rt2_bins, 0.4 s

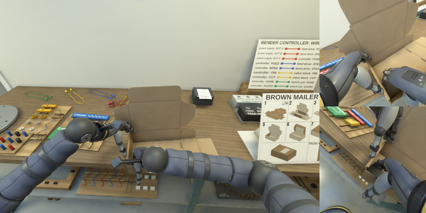R 450 87 902, -8 20 -98, 97 22 -4, 92, tips 15 -7 124, 21 101 125, 5 101 125, -13 101 121, -27 99 105. L 524 122 981, -1 -37 -93, -99 12 -4, 96, tips 15 12 123, 21 -103 125, 4 -106 125, -12 -107 121, -28 -104 102. Base. Camera 136 -1 1456, 79 -1 -61, -1 -100 0

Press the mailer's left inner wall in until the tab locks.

0 128 128 128 128 128 128 11 128 128 128 128 128 128 128 127 129 128 128 128 128 128 128 128 125 129 137 127 126 0 128 128 128 128 128 128 128 128 128 128 128 128 128 128 128 128 128 128
